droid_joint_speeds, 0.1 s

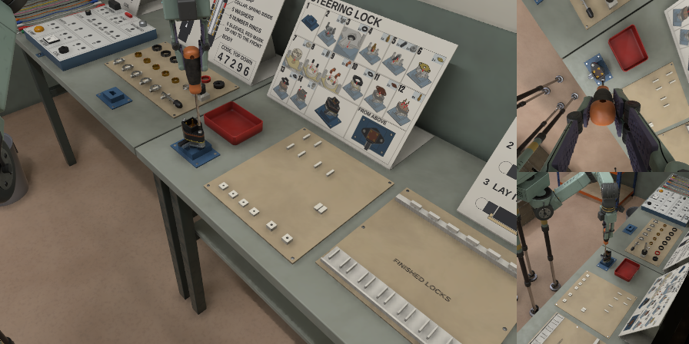R joints -52 119 70 98 57 103 -109, 662 -49 253, 0 0 -100, 80 -60 0, 31. Torso joints 600. Base. Camera 154 -678 682, 55 49 -68, 66 -75 0

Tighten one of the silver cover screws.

[-0.01, -0.03, 0.03, 0.07, 0.02, -0.05, -0.03, 0.82, 0.000, 0.000, 0.000, 0.00]
